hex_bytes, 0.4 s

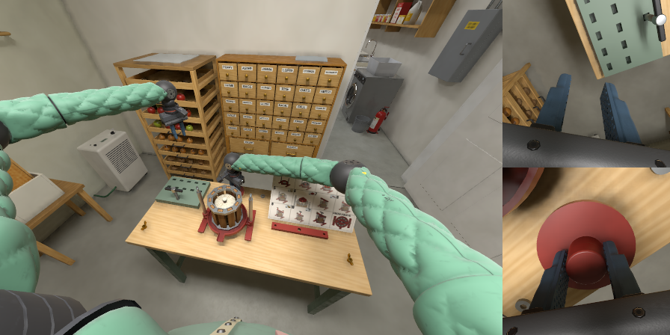R -89 741 631, 0 100 0, -77 0 63, 35. L -362 450 742, 0 100 0, -71 0 -70, 32. Camera 802, 0 67 74, 100 0 0

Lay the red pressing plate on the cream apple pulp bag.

7FB7FC6A3800800800FFF7FB7FD805800800800B57
